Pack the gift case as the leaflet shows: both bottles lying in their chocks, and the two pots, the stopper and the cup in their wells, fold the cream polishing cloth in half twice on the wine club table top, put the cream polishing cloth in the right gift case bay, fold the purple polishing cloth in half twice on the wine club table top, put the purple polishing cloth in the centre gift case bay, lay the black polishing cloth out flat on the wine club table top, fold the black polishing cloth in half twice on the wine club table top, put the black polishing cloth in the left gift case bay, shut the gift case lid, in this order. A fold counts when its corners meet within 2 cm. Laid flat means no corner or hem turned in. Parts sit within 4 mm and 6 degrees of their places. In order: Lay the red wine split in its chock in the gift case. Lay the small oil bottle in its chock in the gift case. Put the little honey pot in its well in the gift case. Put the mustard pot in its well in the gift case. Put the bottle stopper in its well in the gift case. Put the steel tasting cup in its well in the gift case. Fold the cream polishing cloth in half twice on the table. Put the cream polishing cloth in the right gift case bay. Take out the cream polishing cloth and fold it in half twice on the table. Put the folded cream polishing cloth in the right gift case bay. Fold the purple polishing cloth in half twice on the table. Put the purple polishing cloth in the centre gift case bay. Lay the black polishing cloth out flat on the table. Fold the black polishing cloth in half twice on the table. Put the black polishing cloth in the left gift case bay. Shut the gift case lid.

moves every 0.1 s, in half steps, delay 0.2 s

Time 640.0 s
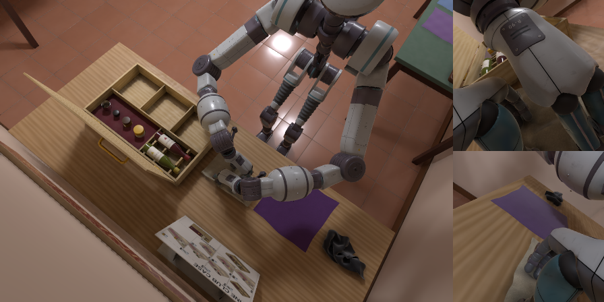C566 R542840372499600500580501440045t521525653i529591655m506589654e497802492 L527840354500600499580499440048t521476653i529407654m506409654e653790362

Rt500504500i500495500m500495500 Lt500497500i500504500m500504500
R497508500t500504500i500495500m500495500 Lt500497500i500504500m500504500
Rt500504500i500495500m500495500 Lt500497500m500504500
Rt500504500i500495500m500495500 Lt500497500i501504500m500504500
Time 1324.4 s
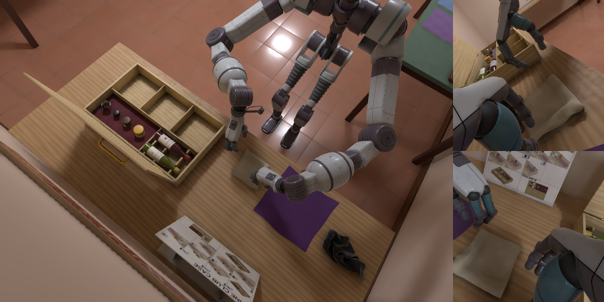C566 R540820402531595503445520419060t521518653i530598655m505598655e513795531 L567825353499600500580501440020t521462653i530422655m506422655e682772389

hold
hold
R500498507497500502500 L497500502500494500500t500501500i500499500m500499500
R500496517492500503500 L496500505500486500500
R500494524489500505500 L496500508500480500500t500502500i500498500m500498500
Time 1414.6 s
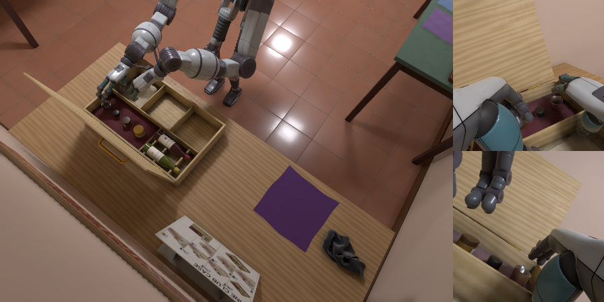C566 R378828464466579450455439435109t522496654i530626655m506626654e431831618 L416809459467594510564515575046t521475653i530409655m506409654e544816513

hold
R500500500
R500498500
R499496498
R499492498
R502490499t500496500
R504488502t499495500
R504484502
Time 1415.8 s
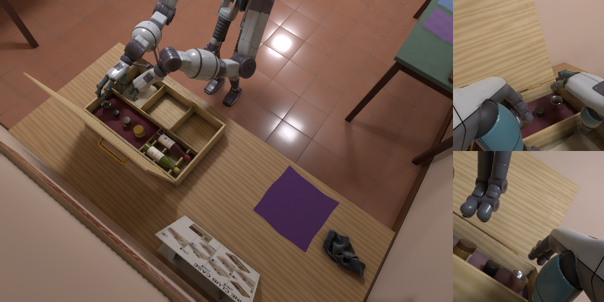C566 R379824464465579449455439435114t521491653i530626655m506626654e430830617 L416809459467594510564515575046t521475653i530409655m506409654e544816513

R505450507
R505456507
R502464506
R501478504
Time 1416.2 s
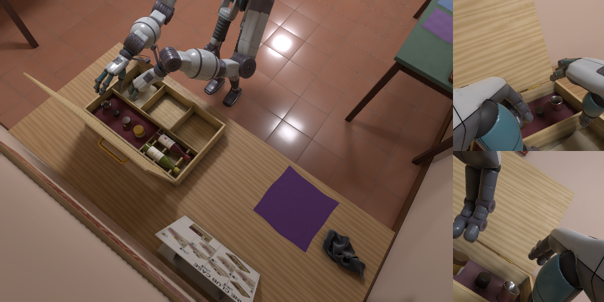C566 R379814466465579449455438435115t521490653i530626655m506626654e428829617 L416809459467594510564515575046t521475653i530409655m506409654e544816513

hold
hold
hold
R503492505502500499500i499499500 L508494501
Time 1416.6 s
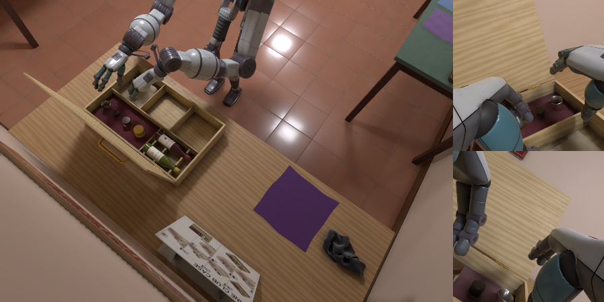C566 R380809467465579449455439435115t521490653i530626655m506626654e426828616 L416809459467594510564515575046t521475653i530409655m506409654e544816513

R507484510503500498500t500506501i499496501m500498500e487492502 L517488503
R511472512504500495500t500501500i500499500m500499500 L527482503
R512468516507500493500t500503500i500496500m500495500 L531478505t500501500
R514468520507500493500t500502499m500495500 L535478505
R513472522507500493500t500504500i500497500m500495500 L537478503
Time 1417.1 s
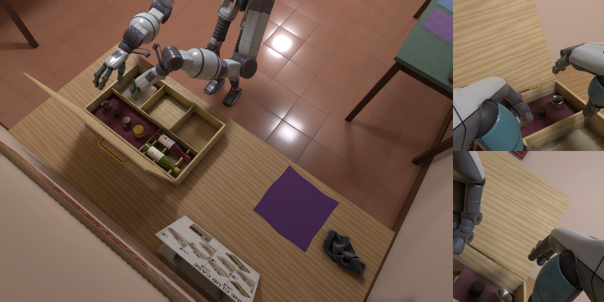C566 R381806468467580451454440434109t522494654i530623655m506625654e424827616 L419806459467594510564515575046t521475653i530409655m506409654e547816513

R517480527507500493500t500504500i500497500m500495500 L542484504499500498500
R519486533509500491500t500505500i500497500m500495500 L545490505496498498500i500499500m500499500
R523496540509502491500i500497500m500495500 L549500504495498496500
R524502544508502490500t500504500i500496500m500495500 L553502502495498496500
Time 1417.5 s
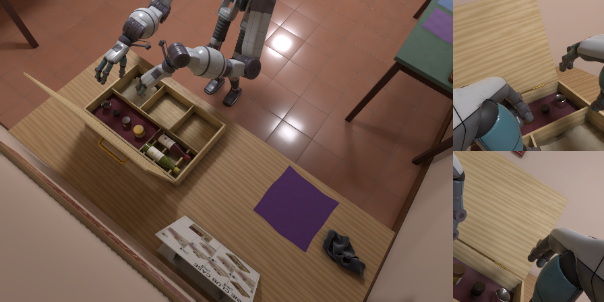C566 R384801473471584454451446432102t522497653i530620655m506619654e423826616 L427802460467594509564515575046t521476653i530409655m506409654e552816512

R523510547508502490500t500504500m500495500 L556506500494496495500
R522510548509502491500t500504500i500496500m500495500 L558508499492496496500t500501500
R522510548509502491500t500504500m500495500e498508528 L557510501493496497500
R523510550509502491500t500504500i500496500m500495500 L560510502495498496500
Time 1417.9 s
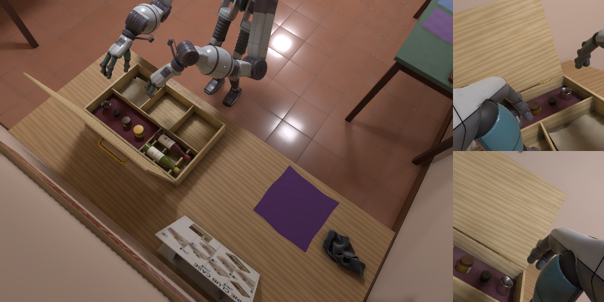C566 R389801482476588459447453430091t522502653i530615655m506613654e423828620 L438803460469595504563517576047t521476653i530408655m506408654e561818513

R525510549509502491500t500504500i500493500m500495500 L558508503494498495500
R525512549509502491500t500505500i500491500m500495500 L557508501494496495500i500499500m500499500
R525512549509502491500i500491500m500495500 L556510500492496496500
R525512549508502490500t500505500i500497500m500495500 L554508501493496497500
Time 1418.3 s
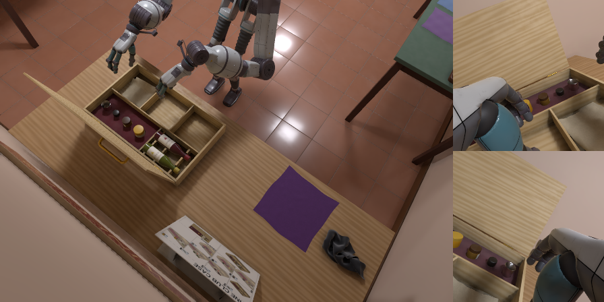C566 R394803493481591464443460428081t522507653i530610655m506607654e424830626 L450804460471596499561520576048t521476653i530408655m506408654e572820515

R525510549508502490500i500496500m500495500 L557508501494496495500
R525508549509502491500t500505500i500496500m500495500 L557506501494496495500t500501500
R523510550510500490500t500507500m500495500 L559506500492498496500
R523510547509500491500t500505500i500495500m500495500 L556508502493498497500
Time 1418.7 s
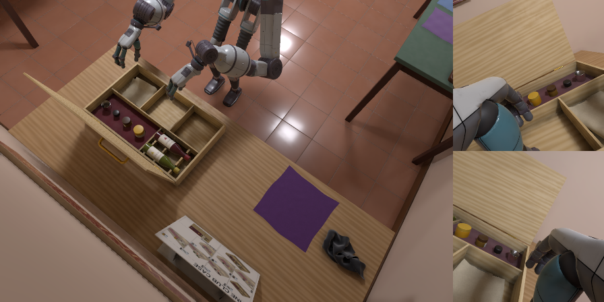C566 R400806503486594468440467427069t522512653i530603655m506601654e426832632 L462806460474596493560522577049t521476653i530407655m506407654e583821517

R519508538507502493500t500504500i500495500m500496500 L544508501495498496500
R513506525t500504500i500495500 L529506499
R504502512503500498500 L513504498
Rt500501500i500498500
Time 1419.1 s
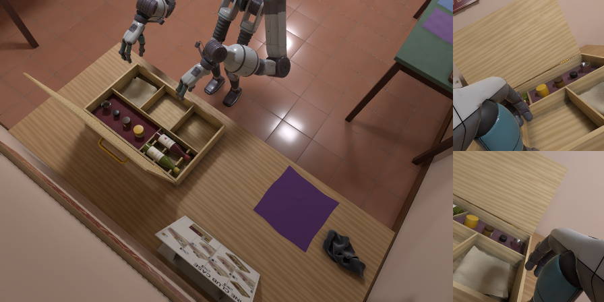C566 R405808513492596473438474426057t522518653i529596655m506595654e428834637 L473807460476596488559525577050t521477653i530407655m506407654e594821520

Rt500506499i500494499m500497499
Rt500501500i500500499m500499500
Rt500502500
B500501500
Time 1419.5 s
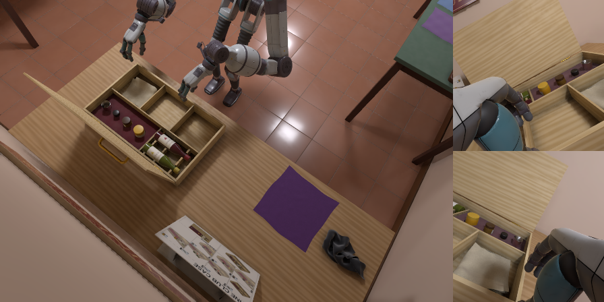C566 R405808514493596475438476426051t522521653i529592655m506593654e428834637 L475808460477596487559524577050t521477653i530407655m506407654e596821520

Rm500501500 B500502500
B500504500
B500506500
R502500499 B500508500
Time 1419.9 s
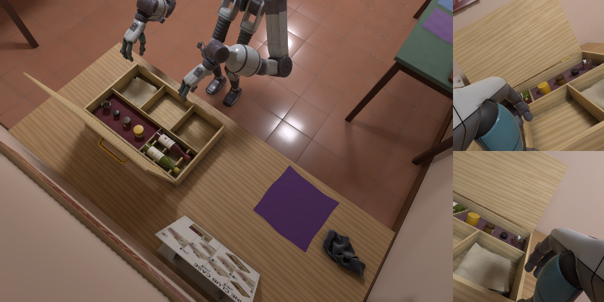C566 R405808514493596475438476426050t522523653i529593654m506593654e428834637 L475808460477596487559524577050t521477653i530407655m506407654e596821520

B500509500
B500511500
B500512500
B500514500
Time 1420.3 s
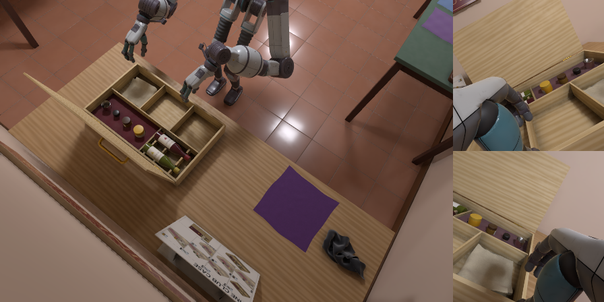C566 R408808512493596475438476426050t522523653i529593654m506593654e431834635 L478808458477596487559524577050t521477653i530407655m506407654e599821518

B500516500
B500518500
B500519500
B500520500
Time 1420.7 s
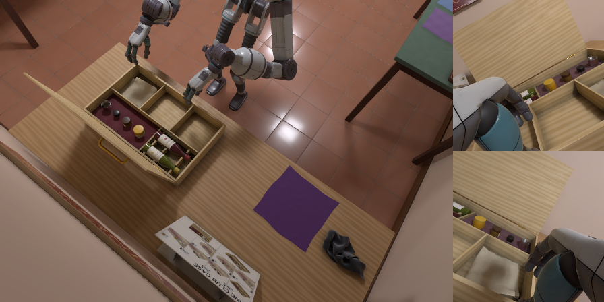C566 R412808509493596475438476426050t522523653i529593654m506593654e435834632 L482808455477596487559524577050t521477653i530407655m506407654e603821515

B500522500
B501523500
B501525500
B500526500
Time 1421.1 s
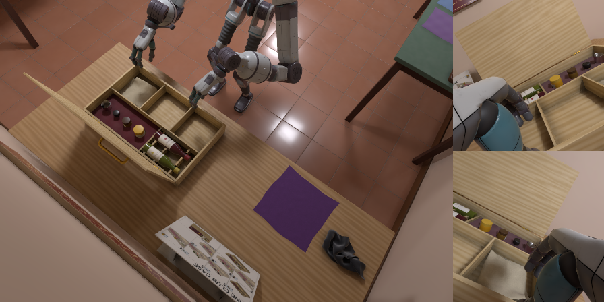C566 R419808504493596475438476426050t522523653i529593654m506593654e442834627 L489808450477596487559524577050t521477653i530407655m506407654e610821510

B500528500
B500529500
B500530500
B500531500
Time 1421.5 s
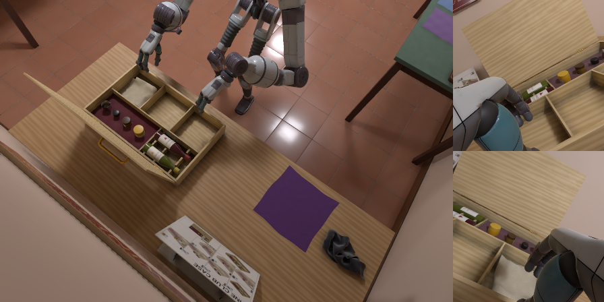C566 R428808498493596475438476426050t522523653i529593654m506593654e450834621 L497808444477597488559524577050t521477653i530407655m506407654e619821504

B500533501
B500534501
B500535500
B501536500
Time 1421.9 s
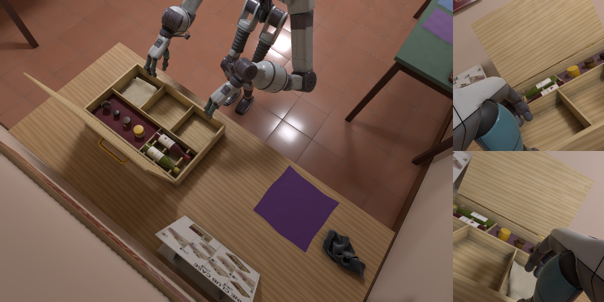C566 R438808491493596475438476426050t522523653i529593654m506593654e461834613 L508808436477596487559524577050t521477653i530407655m506407654e629821497

B501537500
B500538500
B500538500
B500539500
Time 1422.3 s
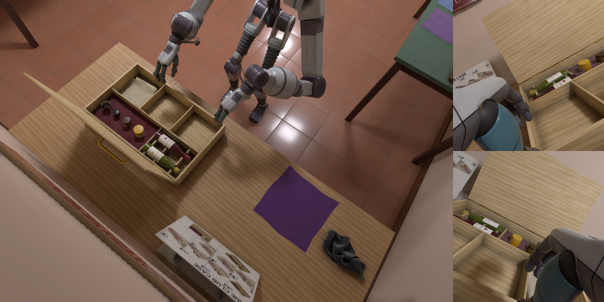C566 R450808482493596475438476426050t522523653i529593654m506593654e473834605 L520808428477596487559524577050t521477653i530407655m506407654e641821488

B500540500
B500541500
B501541500
B501542500
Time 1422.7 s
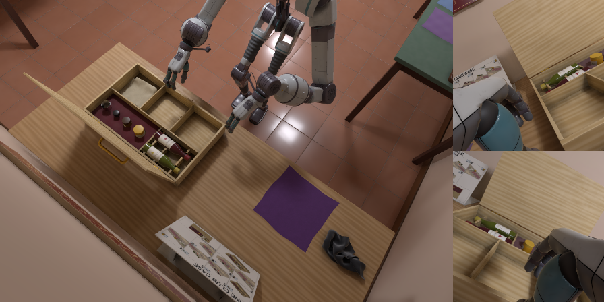C566 R463808473493596475438476426050t522523653i529593654m506593654e486834595 L533808419477596487559524577050t521477653i530407655m506407654e654821479

B500542500
B500543500
B500543500
B500543500
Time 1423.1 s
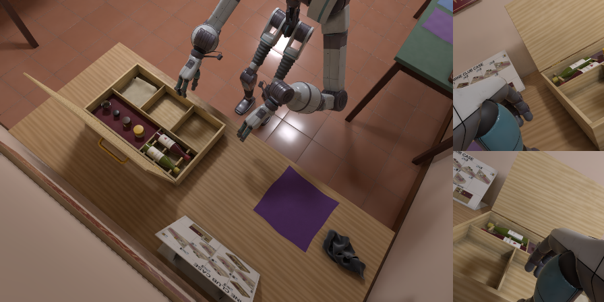C566 R477808462493596475438476426050t522523653i529593654m506593654e500834585 L547808408477596488559524577050t521477653i530407655m506407654e668821469

B500543501
B501544501
B501544500
B500544500
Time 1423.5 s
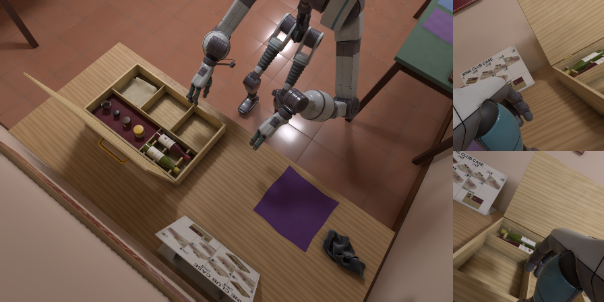C566 R492808452493596475438476426050t522523653i529593654m506593654e514834575 L562808398477596487559524577050t521477653i530407655m506407654e683821459

B500544500
B500543500
B500543500
B500543500
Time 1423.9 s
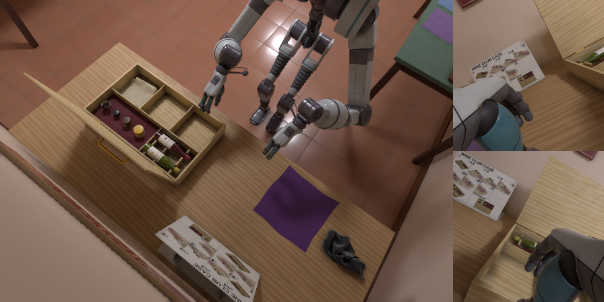C566 R507808441493596475438476425050t522523653i529593654m506593654e529834564 L577808387477596488559524577050t521477653i530407655m506407654e698821448

B501543500
B501542500
B500542500
B500541500
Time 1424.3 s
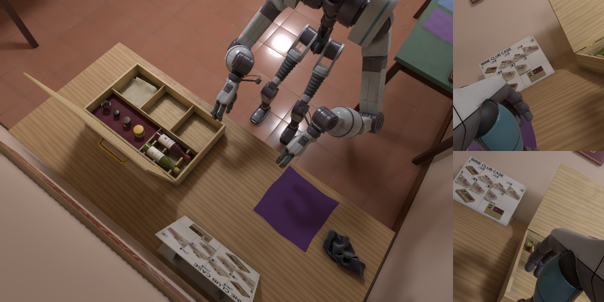C566 R521808431493596475438476426050t522523653i529593654m506593654e544834554 L591808377477596487559524577050t521477653i530407655m506407654e712821438

B500540500
B500540501
B500539500
B500538500
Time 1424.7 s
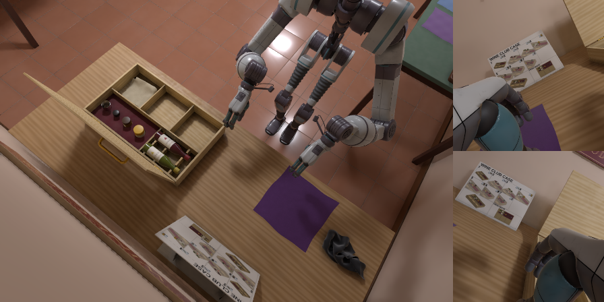C566 R535808421493596475438476426050t522523653i529593654m506593654e557834544 L605808367477596487559524577050t521477653i530407655m506407654e726821428

B501537500
B501537500
B500536500
B500535500
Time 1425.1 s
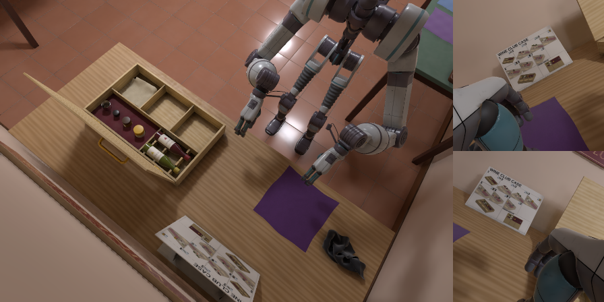C566 R548808412493596475438476425050t522523653i529593654m506593654e570834535 L618808358477596487559524577050t521477653i530407655m506407654e739821419

B500534501
B500532500
B500531500
B500530500
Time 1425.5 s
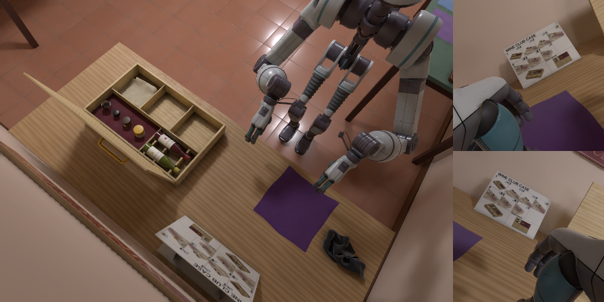C566 R560808403493596475438476425050t522523653i529593654m506593654e582834526 L630808350477596487558524577050t521477653i530407655m506407654e751821410

B500529500
B500527500
B501526500
B501524500
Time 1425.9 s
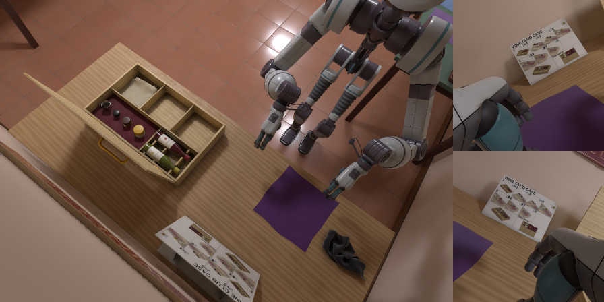C566 R570808396493596475438476425050t522523653i529593654m506593654e592834519 L640808342477596487558524577050t521477653i530407655m506407654e761821403

B500523500
B500522500
B500520500
B500518500
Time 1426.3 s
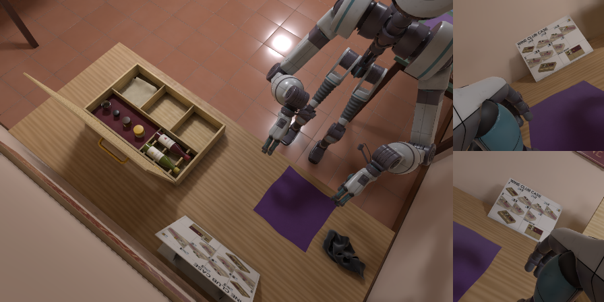C566 R578808390493596475438476425050t522523653i529593654m506593654e600834513 L648808336477596487558524577050t521477653i530407655m506407654e769821397

B500517500
B500516500
B500514500
B500512500
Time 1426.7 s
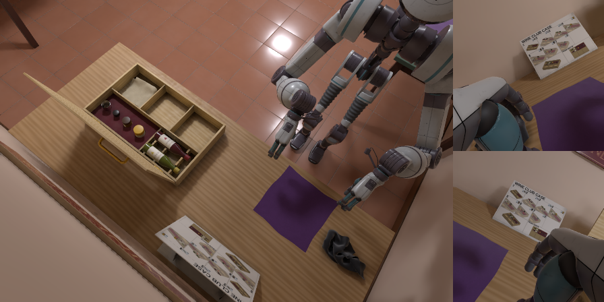C566 R585808386493596475438476425050t522523653i529593654m506593654e607834509 L655808332477596487558524577050t521477653i530407655m506407654e775821393

B500510500
B500509500
B500507500
B500505500
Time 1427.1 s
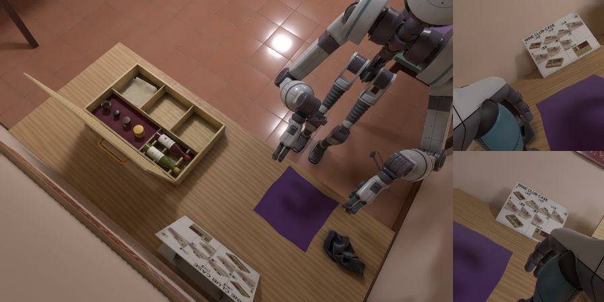C566 R589808383493596475438476425050t522523653i529593654m506593654e611834506 L659808329477596487558524577050t521477653i530407655m506407654e780821390

B500503500
hold
hold
R499502498 L497500500
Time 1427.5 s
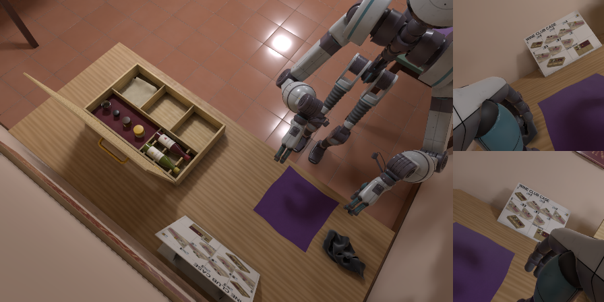C566 R591808381493596475438476425050t522523653i529593654m506593654e613834505 L661808328477596487558524577050t521477653i530407655m506407654e782821389

R498508490502500499500 L491506494500500497500
R497514478504500499500 L482514488502500496500
R496522466506500498500 L473524482504502495500
R493526459508500497500 L467528477504502492500
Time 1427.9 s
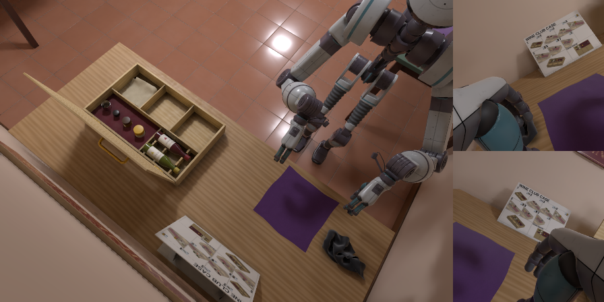C566 R591808381493597475438476425050t522523653i529593654m506593654e613834504 L660808327477597487559524577050t521477653i530407655m506407654e781821388

R492528457509500496500 L464528476504502492500
R492528457510500498500 L463528475504500492500
R492528457509500499500 L464528476504500492500
R493528456508500497500 L464528476504500492500
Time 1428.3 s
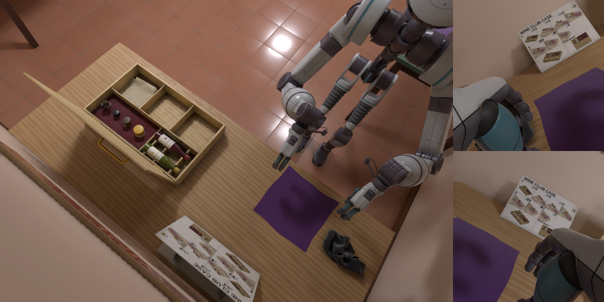C566 R589814373495598481437482424050t522523653i529593654m506593654e613833497 L654813323482598491561518577050t521477653i530407655m506407654e774820385

R494526460508500497500 L467528477503502493500
R495526462508500497500 L467526481503502493500
R495524465506500498500 L473526482504500492500
R496524466509500499500 L474524484504500492500
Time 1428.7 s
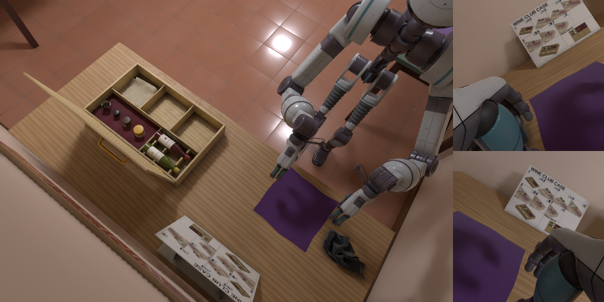C566 R588820365497599487437488423050t522523653i529593654m506593654e613830489 L647819319488599494562512578050t521477653i530407655m506407654e765819382

R495524469509500499500 L474524484504500492500
R497524471508500497500 L474522484503500493500
R495524472508500497500e496488476 L475524486501500492500
R496524473508500497500e479480480 L478524489503500493500
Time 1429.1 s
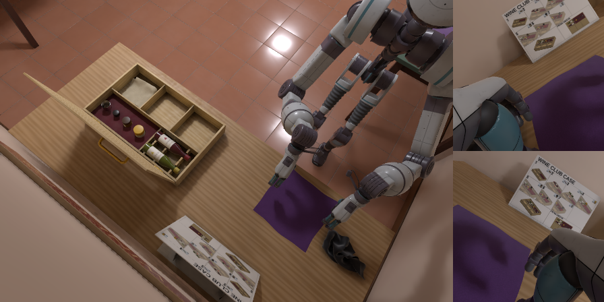C566 R587825358498600494437494423050t522523653i529594654m506593654e613828482 L642825315494600497563506578050t521477653i530407655m506407654e758818380

R495526479506500498500e473480489 L480522489503500493500
R495524486e477486499 L487526492
R499524491500500500500e491496504 L492524496
R499520496 L499522498500500500500
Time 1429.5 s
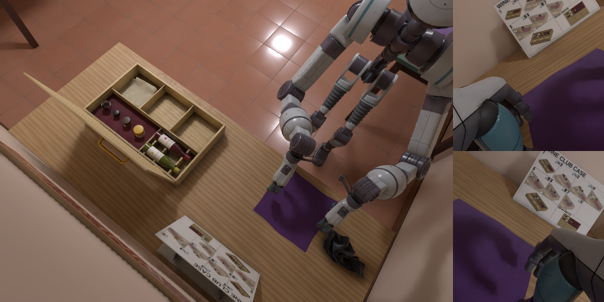C566 R586830353500600500437500422050t522523653i529594654m506593654e610824478 L637830313499600500563501578050t521477653i530407655m506407654e752816378

R503518500500500500500 L500516500
R501512502 L499512498
hold
R498502501
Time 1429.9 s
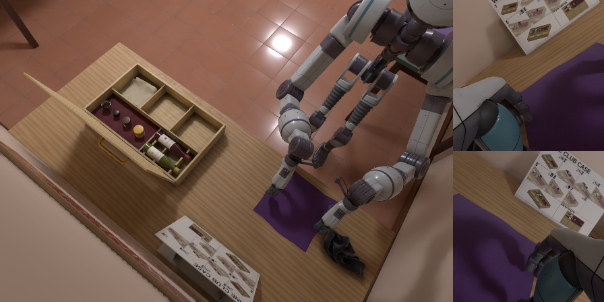C566 R586834352500600500437500422050t522523653i529594654m506593654e609824478 L636834312500600500563500578050t521477653i530407655m506407654e751817379

hold
L501500502
R502502499 L500502500
R503510500 L496510501
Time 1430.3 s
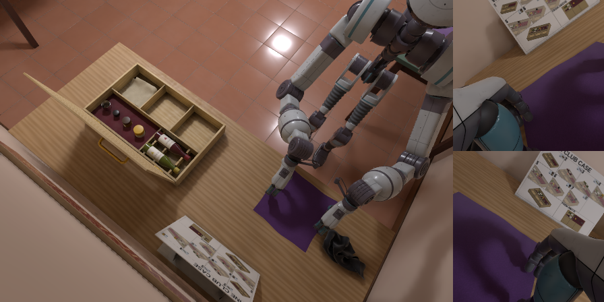C566 R586835352500600500437500422050t522523653i529594654m506593654e609825479 L636835312500600500563500578050t521477653i530407655m506407654e751817379

R506518501 L493520500
R504522502 L494524502
R503520500 L496522501
R501514502 L498516501
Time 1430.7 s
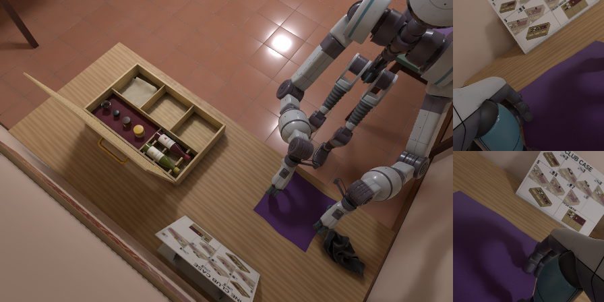C566 R587837352500600500437500422050t522523653i529594654m506593654e610825479 L635837312500600500563500578050t521477653i530407655m506407654e750818380

R500508500 L500512500
R500506500 L501508502
L500508500
Rt499499500 Li500500499
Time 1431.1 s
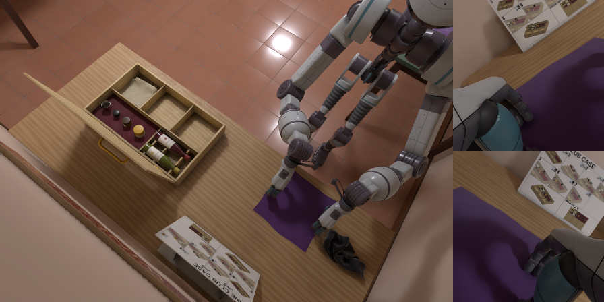C566 R587840352500600500437500422050t522523653i529594654m506593654e611826480 L635840312500600500563501578050t521477653i530407655m506407654e750819381

hold
hold
hold
hold
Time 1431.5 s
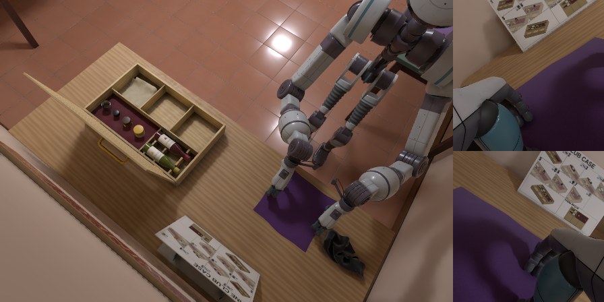C566 R587840352500600500437500422050t522523653i529594654m506593654e611826480 L635840312500600500563500578049t521477653i530407654m506407654e750819381

Rt499498500 L500506500t501501500
hold
Rm500500501
Lm500499500
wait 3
Li500500501
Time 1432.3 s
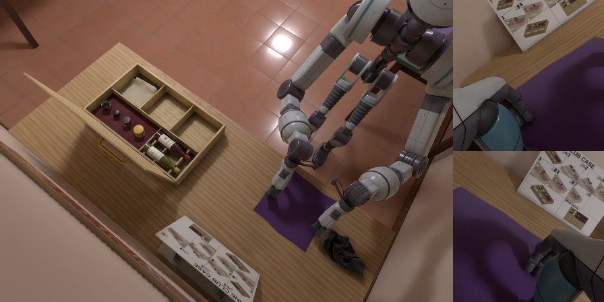C566 R587840352500600500437500423050t521522653i529594654m506593655e611826480 L635840312500600500563500578050t521477653i530407654m506407654e750819381

L500508500502500499500t501502501
R500506500500500500500
Rt500499501 Lt500501500
Rm499501500 L500508500
Li500499500
R499508498
Lt500499500
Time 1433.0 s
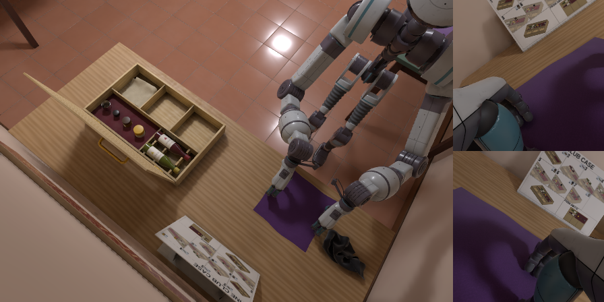C566 R587840352500600500437500423050t521523654i529594654m505593655e611826480 L635840312500600500563500578051t522478653i530408655m506406654e750818381

Rm501500500
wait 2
Rt500504500i500498501m500496500 Lt500496500i500503500m500503500
Rt500506500i500496501m500495500 Lt500495500i500505500m500505500
R500506500m500495500
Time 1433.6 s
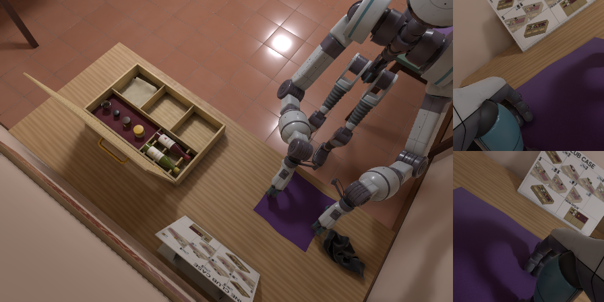C566 R587840352500600500437500423050t521523654i529593654m506594655e611826480 L635840312500600500563500578050t522477653i530407655m506406654e750818381

Rt500506500i500494500m500495500 Lt500495500i500505500m500505500
Rt500506500i500493500m500495500 Lt500496500i500505500m500504500
Rt500507500i500493500m500495500 Lt500496500i500505500m500505500
Rt500507499i500493500m500495500 Lt500496500i500506500m500505500
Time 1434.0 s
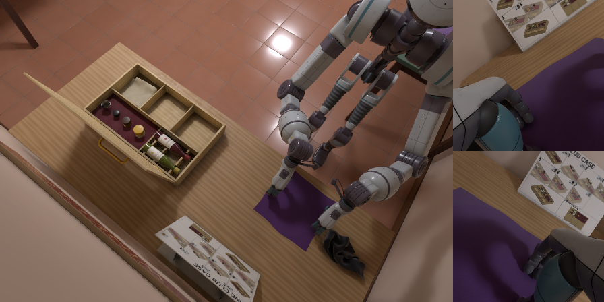C566 R587840352500600500437500422041t521526654i529589655m506587655e611826480 L635840312500600500563500578041t522473653i530412655m506412654e750818381

R496506498500500500500t500508499i500493499m500495500 Lt500495500i500506500m500504500
Rt500508499i500493499m500495500 Lt500495500i500506500m500505500
Ri500493500m500495500 Lt500495500i500506500m500505500
R500506500t500505500m500495500 Lt500495500i500506500
